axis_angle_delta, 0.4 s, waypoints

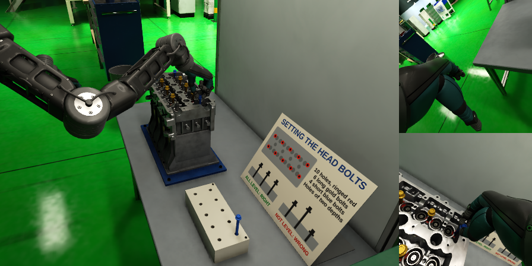R 483 -662 325, 6 3 -100, 64 -77 1, 5, tips 14 37 124, 24 56 125, 6 58 124, -10 43 56. L 576 -4 163, 0 0 -100, -100 0 0, 96, tips 15 12 123, 21 -106 124, 4 -106 125, -13 -107 122. Camera -445 -968 782, 80 26 -54, 31 -95 0

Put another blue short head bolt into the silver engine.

right position: 0.0 0.0 -1.1; rotation: -0.03 -0.98 -0.21 0.1; gripper: 0.0; thumb: 0.1 0.8 -0.2; index: -0.1 -0.3 -0.1; middle: 0.0 -0.5 -0.3; ring: 0.0 0.0 0.0
left position: 0.0 0.0 0.0; rotation: -0.18 -0.02 -0.98 0.1
